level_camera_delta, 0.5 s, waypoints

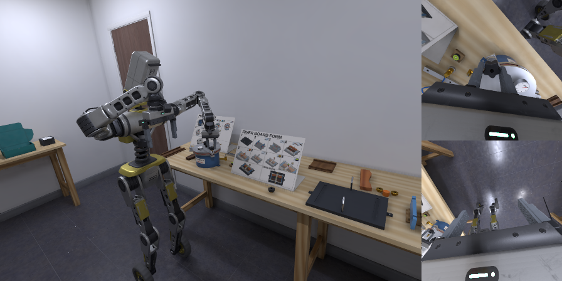R -210 262 810, 0 100 0, -64 0 -77, 110. L -39 535 1394, 0 100 0, -98 0 22, 34. Base. Camera 699, -3 33 94, 100 9 0

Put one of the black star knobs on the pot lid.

R500500500 L500505500500500500490 B500500500
